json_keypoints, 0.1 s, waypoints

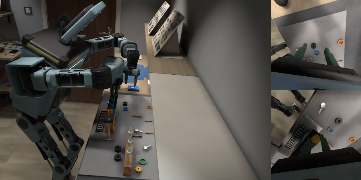R 364 97 156, 1 0 -100, 43 90 0, 29. L 430 273 161, 0 0 -100, 97 -26 0, 60. Base. Camera 692 -1065 831, -15 87 -47, 97 21 8
{"right": {"points": [363.1, 97.5, 275.9, 353.3, 75.1, 155.9, 374.3, 119.1, 155.9]}, "left": {"points": [429.9, 273.5, 281.2, 468.4, 262.7, 161.1, 391.0, 283.4, 161.2]}, "base": [0.0, 0.0, 0.000]}

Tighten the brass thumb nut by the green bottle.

{"right": {"points": [362.3, 96.8, 276.7, 355.3, 91.1, 156.6, 371.5, 102.9, 156.8]}, "left": {"points": [430.7, 273.4, 281.3, 469.1, 262.1, 161.2, 391.6, 282.4, 161.3]}, "base": [-0.4, -0.4, 0.000]}
